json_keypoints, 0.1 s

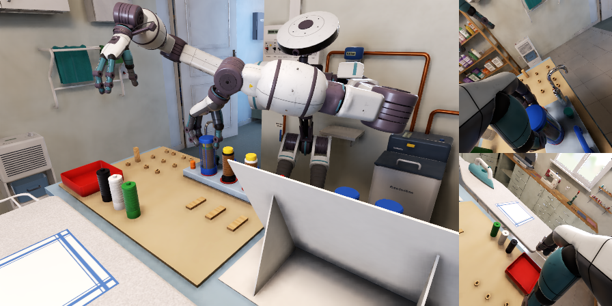R 665 -542 328, 0 0 -100, 100 0 0, 119, tips 21 -13 152, 30 130 154, 6 130 154. L 658 -221 156, 0 0 -100, 20 98 0, 49, tips 21 -22 153, 30 -93 154, 6 -91 154. Base. Camera 1444 192 479, -85 -36 -38, -38 92 -2
{"right": {"points": [664.6, -542.4, 448.3, 595.1, -542.4, 328.2, 734.1, -542.3, 328.3], "thumb": [21.3, -13.5, 151.9], "index": [30.0, 129.6, 153.6], "middle": [5.7, 130.2, 154.5]}, "left": {"points": [658.7, -221.6, 275.5, 665.2, -187.2, 155.6, 651.1, -255.1, 155.5], "thumb": [20.8, -22.3, 153.0], "index": [30.4, -92.9, 154.5], "middle": [6.3, -91.1, 153.9]}, "base": [0.0, 0.0, 0.000]}

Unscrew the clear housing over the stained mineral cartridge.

{"right": {"points": [664.3, -542.3, 448.2, 594.9, -542.3, 328.1, 733.9, -542.2, 328.2], "thumb": [21.3, -13.4, 152.0], "index": [30.0, 129.5, 153.6]}, "left": {"points": [657.9, -221.4, 276.8, 657.8, -195.1, 156.8, 657.6, -248.0, 156.9], "thumb": [23.2, -50.5, 147.0], "index": [29.2, -75.6, 150.6], "middle": [6.3, -83.5, 152.2]}, "base": [-0.1, 0.1, 0.000]}
